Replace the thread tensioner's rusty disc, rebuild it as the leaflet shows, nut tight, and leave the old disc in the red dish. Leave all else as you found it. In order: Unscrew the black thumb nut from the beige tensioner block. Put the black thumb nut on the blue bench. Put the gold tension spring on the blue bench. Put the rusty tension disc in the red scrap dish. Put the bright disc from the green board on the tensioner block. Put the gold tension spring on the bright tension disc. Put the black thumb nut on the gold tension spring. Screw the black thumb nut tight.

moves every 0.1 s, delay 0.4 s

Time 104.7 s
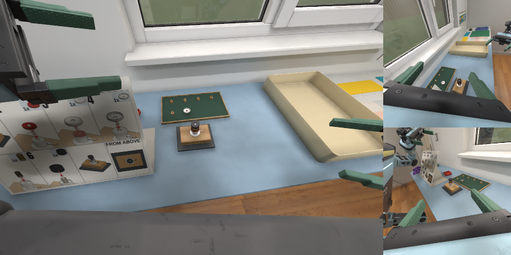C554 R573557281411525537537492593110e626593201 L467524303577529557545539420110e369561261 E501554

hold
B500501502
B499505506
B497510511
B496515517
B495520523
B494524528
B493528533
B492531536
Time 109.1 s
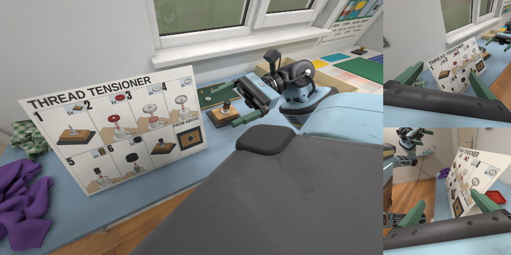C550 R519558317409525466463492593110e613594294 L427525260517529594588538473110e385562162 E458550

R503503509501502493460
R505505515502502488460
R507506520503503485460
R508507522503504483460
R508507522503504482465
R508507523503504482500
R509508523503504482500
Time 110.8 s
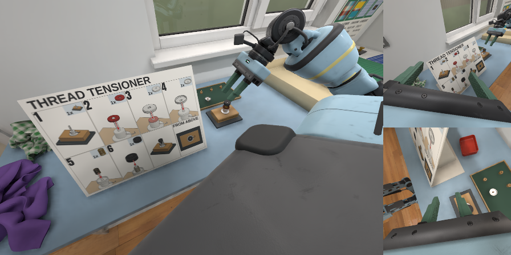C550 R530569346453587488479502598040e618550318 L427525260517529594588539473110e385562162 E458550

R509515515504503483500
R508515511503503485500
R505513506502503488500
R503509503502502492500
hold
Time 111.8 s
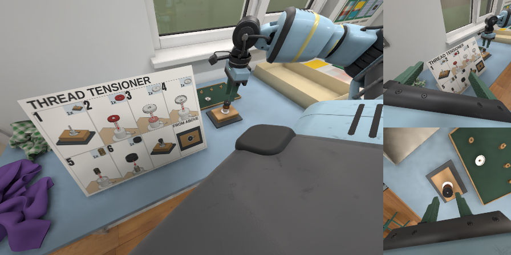C550 R537580359500600500490500599040e608529327 L427525260517529594588539473110e385562162 E458550

hold
R500500500500523500500
R500500500501547500500
R500500500501555499500
R500500500500556500500e501503500
R500500500500556500500
R500501500500553500500
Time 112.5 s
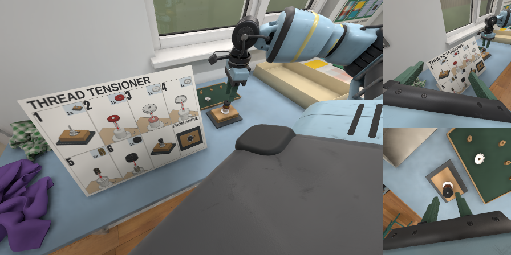C550 R537581359500600500513500599040e608528327 L427525260517529594588538473110e385562162 E458550

R499503501501540499500
R499507502500527499500
R499511501500521500500
R500513500500519500500
R501514500500519500500
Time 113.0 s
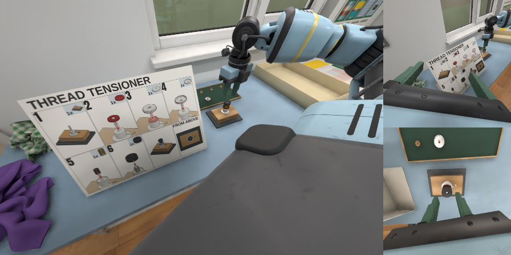C550 R537581359500600500591500542040e607528327 L427525260517529594588539473110e385562162 E458550

R500512500501519500500
R500508500501519500500
R500504500500518500500
R500502500500511500500
hold
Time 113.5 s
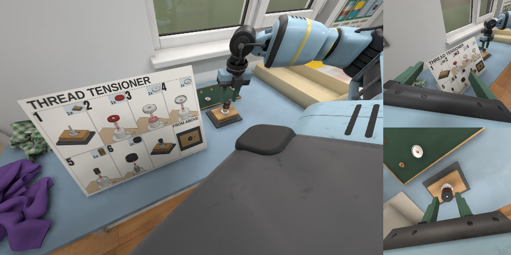C550 R537587360500600500600500504040e607529327 L427525260517529594588539473110e385562162 E458550

hold
R500500500500500500479
hold
hold
hold
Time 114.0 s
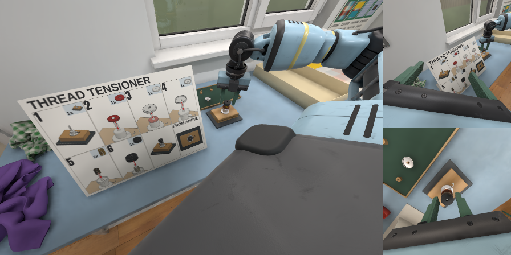C550 R537589360500600500599500483040e607529327 L427525260517529594588539473110e385562162 E458550

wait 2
R500500500500486500500
R500500500500471500500
R500500500499458500500
R500500500499449500500
R500500500499447500500e502505500
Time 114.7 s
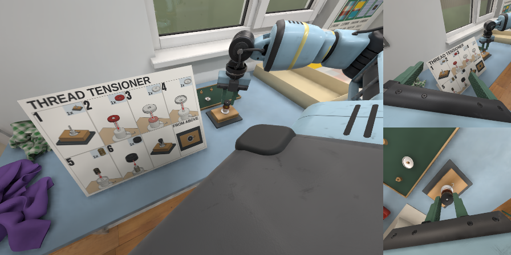C550 R537589360500600500599500485029e607529327 L427525260517529594588539473110e385562162 E458550

R500500500499448501500
R500500500499448501500
R500500500499448501500
R500500500499448501500
R500500500499449500500
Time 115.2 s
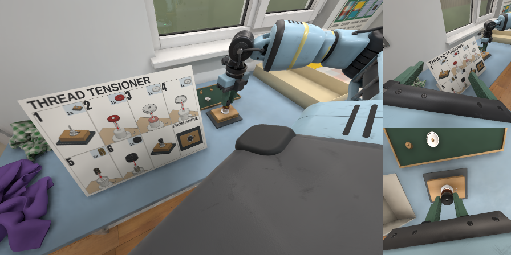C550 R537589360500600500576500565029e607530328 L427525260517529594588538473110e385562162 E458550

R500500500499449500500
R500500500499449500500
R500500500499449500500
R500500500499449500500
R500500500498448500500
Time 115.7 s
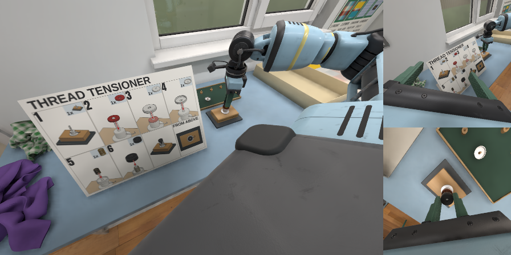C550 R537589360500600501490499599029e607530327 L427525260517529594588539473110e385562162 E458550

R500500500498448500500
R500500500499449500500e499502501
R500500500500449500504
R500500500499447500500
R500500500499445500500
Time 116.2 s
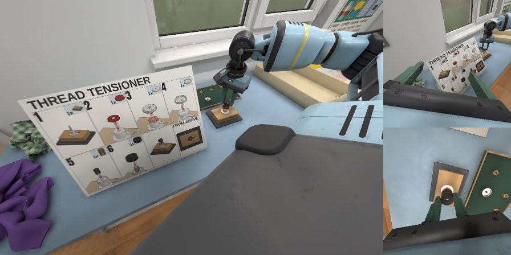C550 R537589360500600500412500548029e607530327 L427525260517529594588539473110e385562162 E458550

R500500500500444500500
R500500500500447500500
R500500500500465500500
R500500500500483500515
R500500500500494500510
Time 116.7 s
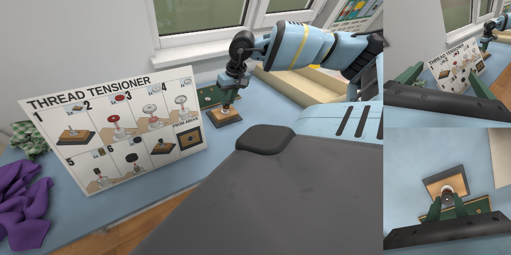C550 R537589360500600500418500443029e607530327 L427525260517529594588539473110e385562162 E458550

R500500500500502500500
R500500500500522500500e501503500
R500500500500542500500
R500500500500552500500
R500500500500554500500
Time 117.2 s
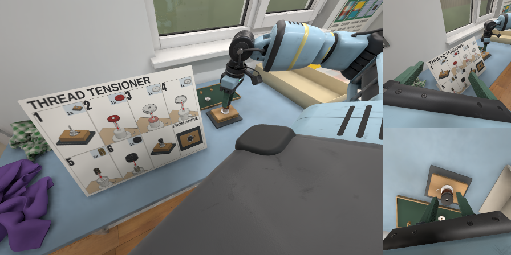C550 R537589360500600500441500419039e607530327 L427525260517529594588539473110e385562162 E458550

R500500500500555500500
R500500500501554499500
R500500500501554499500
R500500500500554500500e501503500
R500500500500554500500
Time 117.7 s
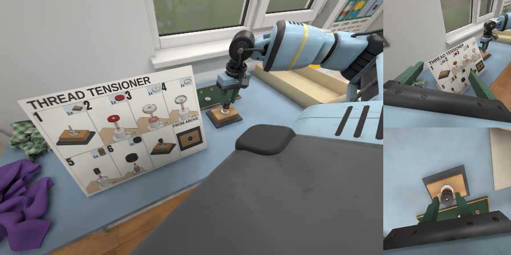C550 R537589360500600500401500488039e607530327 L427525260517529594588539473110e385562162 E458550

R500500500500554500500
R500500500501554500500
R500500500501554500500
R500500500501554500500
R500500500500554500500
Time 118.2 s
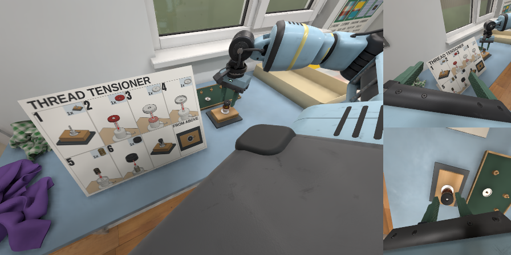C550 R537589360500600500438500578039e607530328 L427525260517529594588539473110e385562162 E458550

R500500500500554500500
R500500500500554499500
R500500500500554499500e499501501
R500500500501554500500
R500500500501554500500
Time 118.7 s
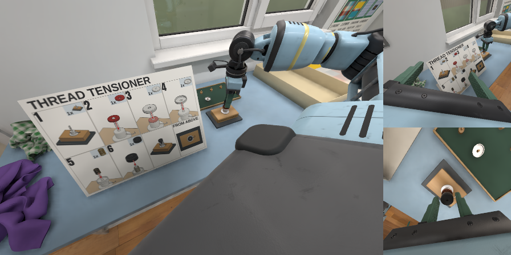C550 R537589360500600500534500594039e607530327 L427526260517529594588539473110e385562162 E458550

R500500500500554500500
R500500500500554500500
R500500500500554499500
R500500500500554499500
R500500500501554500500
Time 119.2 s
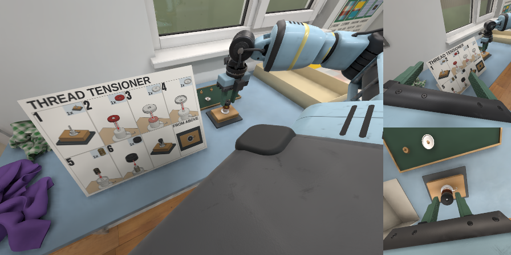C550 R537589360500600500598500521039e607530327 L427525260517529594588539473110e385562162 E458550

R500500500501554500500e500501500
R500500500500554500500
R500500500500554500500
R499500500500550500484
R500500500500532499500
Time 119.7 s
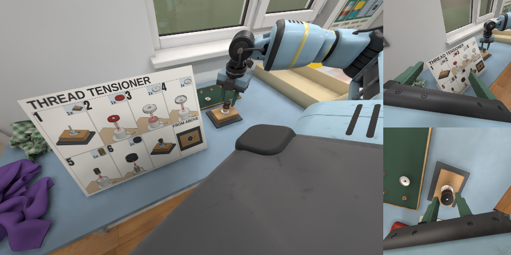C550 R537589360500600500569500428039e607529327 L427525260517529594588539473110e385562162 E458550

R500500500500512499500
R500499500500502500500
hold
hold
hold
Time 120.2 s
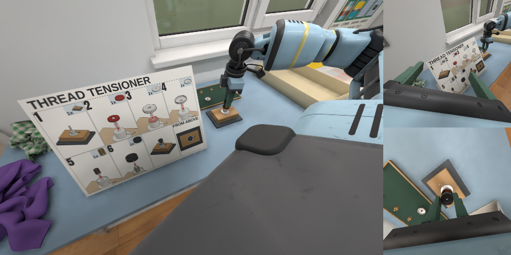C550 R537589360500600500497500400029e607528327 L427525260517529594588538473110e385562162 E458550

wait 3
R501498500500478500500e501505500
R501498500500456500500
R500498500500447500500
R500498500500446500500
R500498500499447500500
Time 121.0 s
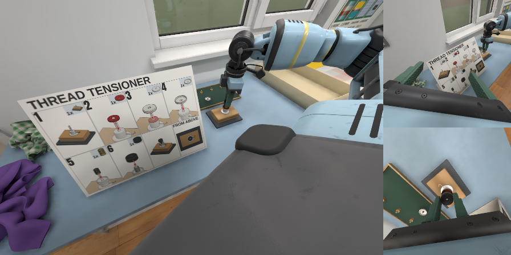C550 R537589360500600500501500400029e607529327 L427525260517529594588539473110e385562162 E458550

R500498500499447500500
R500498500500446500500
R500498500500446501500
R500498500499447501500e501503500
R500498500499447500500
